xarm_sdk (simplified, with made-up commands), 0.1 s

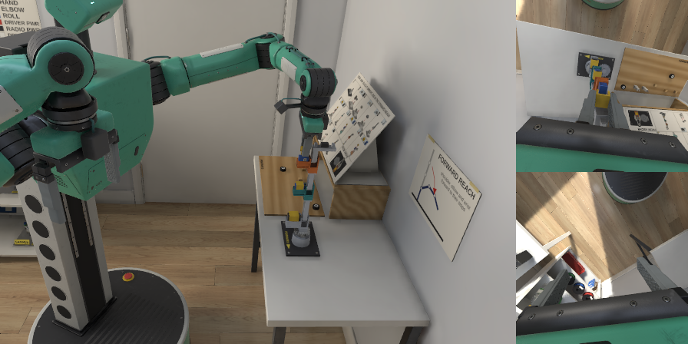R 399 -360 524, 1 -1 -100, 0 100 -1, 110. L 586 254 357, -7 12 -99, -43 89 14, 20. Base. Camera 822 -742 903, -30 79 -53, 92 39 6
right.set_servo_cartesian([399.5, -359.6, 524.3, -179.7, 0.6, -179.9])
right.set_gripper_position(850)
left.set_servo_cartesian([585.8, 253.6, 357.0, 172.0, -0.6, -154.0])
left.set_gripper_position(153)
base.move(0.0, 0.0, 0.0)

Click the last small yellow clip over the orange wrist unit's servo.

right.set_servo_cartesian([399.3, -359.9, 524.2, -179.6, 0.6, -179.9])
left.set_servo_cartesian([585.0, 253.6, 352.9, 172.0, -0.5, -154.0])
left.set_gripper_position(0)
base.move(0.1, 0.0, 0.0)
